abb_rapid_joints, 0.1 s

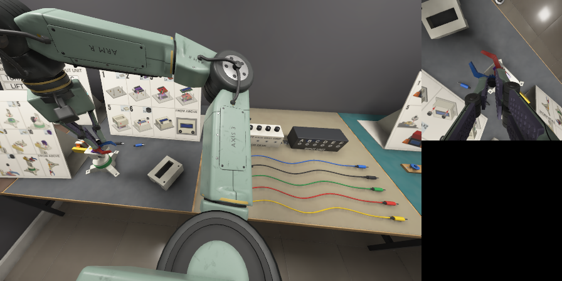R joints 5 114 -66 105 -60 102 -116, 465 350 192, 0 4 -100, -71 70 3, 10. Torso joints 571. Base. Camera 234 7 478, 66 7 -74, 10 -99 0
MoveAbsJ [4.8,114.0,-66.1,104.8,-60.3,102.3,-116.2], vmax, fine, tool0;
g_MoveTo 10.1;
Set_torso [570.8];
Set_base [0.0,0.0,0.0];

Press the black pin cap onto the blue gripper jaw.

MoveAbsJ [5.5,112.9,-66.2,106.1,-61.4,100.6,-116.0], vmax, fine, tool0;
g_MoveTo 0.0;
Set_base [0.1,0.1,0.0];
